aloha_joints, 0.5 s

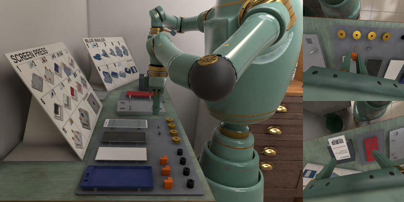R joints 79 75 -66 138 131 -120 102, 340 -300 183, 0 0 -100, 0 100 0, 110. L joints 62 43 -71 128 108 -124 112, 362 161 69, 0 0 -100, 18 98 1, 17. Torso joints 301. Base. Camera 429 876 334, -6 -95 -31, -100 5 5
[1.084, 0.753, -1.243, 2.236, 1.883, -2.169, 1.949, 0.15, 1.383, 1.314, -1.157, 2.402, 2.288, -2.089, 1.781, 1.00, 0.301, 0.000, 0.000, 0.000]

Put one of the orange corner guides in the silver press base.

[1.192, 0.387, -1.416, 2.111, 1.894, -2.201, 2.418, 0.10, 1.381, 1.314, -1.156, 2.402, 2.285, -2.086, 1.779, 1.00, 0.302, 0.000, 0.000, 0.000]
